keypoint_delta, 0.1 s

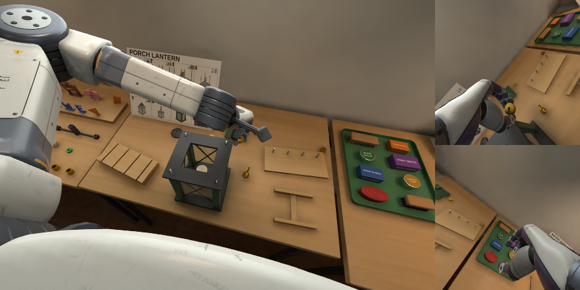R 482 347 187, 0 100 0, 26 0 97, 22, tips 15 21 124, 15 73 125, 6 43 74, -10 40 66, -21 40 59. L 67 458 347, 0 100 0, -56 0 -83, 17, tips 14 -28 124, 24 -61 126, 6 -60 124, -10 -43 56, -22 -42 51. Base. Head 14 55. Camera 1454, 0 82 57, 100 0 0

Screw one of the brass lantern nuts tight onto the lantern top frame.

R500500500502499505500499496t500500500i500500500m500501500r500500499l500500500 L466484502506500510490500485t502486496i498509497m500505498r500499500l500500500 B500500500
